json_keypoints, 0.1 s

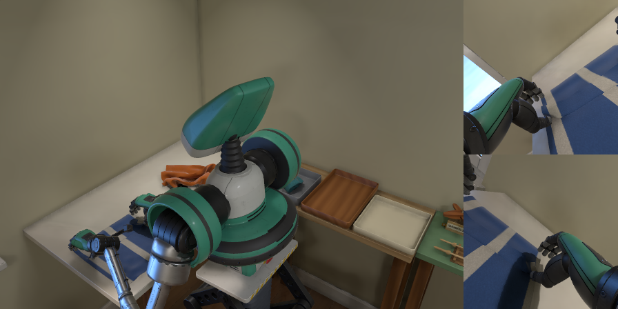R 512 -24 38, 38 2 -93, 92 7 38, 46, tips 15 17 125, 21 79 126, 4 76 126, -13 78 122, -29 80 110. L 521 211 38, 38 -2 -93, -92 5 -38, 45, tips 15 -16 125, 21 -76 126, 4 -77 126, -14 -77 123, -29 -80 111. Base. Camera -534 752 1072, 52 -68 -51, -80 -60 0
{"right": {"points": [467.0, -26.9, 149.0, 481.9, -26.3, 25.5, 542.5, -21.8, 50.3], "thumb": [14.9, 16.7, 124.7], "index": [20.8, 78.6, 125.9], "middle": [3.9, 76.1, 125.9], "ring": [-12.8, 77.8, 122.3], "little": [-28.6, 79.5, 110.3]}, "left": {"points": [475.3, 213.0, 149.2, 490.8, 212.5, 25.9, 550.7, 209.5, 50.5], "thumb": [15.5, -16.5, 124.8], "index": [21.2, -76.0, 126.3], "middle": [3.9, -76.5, 125.7], "ring": [-13.6, -76.7, 123.2], "little": [-28.8, -79.9, 110.8]}, "base": [0.0, 0.0, 0.000]}

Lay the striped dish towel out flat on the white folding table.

{"right": {"points": [472.6, -26.9, 160.4, 476.0, -27.1, 34.3, 549.2, -21.7, 60.3], "thumb": [14.6, 10.3, 124.0], "index": [20.8, 83.1, 125.1], "middle": [4.0, 83.4, 125.5], "ring": [-12.8, 83.8, 121.3], "little": [-27.6, 85.5, 109.3]}, "left": {"points": [480.0, 213.3, 160.6, 483.5, 212.8, 34.5, 556.8, 209.3, 60.6], "thumb": [15.5, -10.2, 123.9], "index": [21.3, -82.9, 125.5], "middle": [3.6, -83.5, 125.7], "ring": [-12.6, -83.7, 121.3], "little": [-27.8, -85.9, 108.8]}, "base": [0.0, 0.2, 0.000]}
